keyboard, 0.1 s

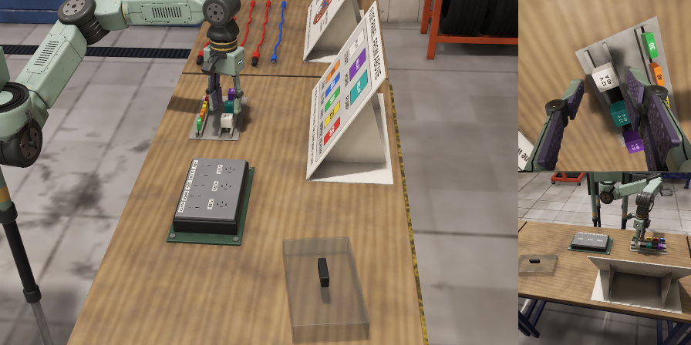R -95 796 1425, 0 100 0, -88 0 47, 47. Base. Camera 1757, -1 58 82, 100 2 0

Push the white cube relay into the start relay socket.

> f1 q3 x4
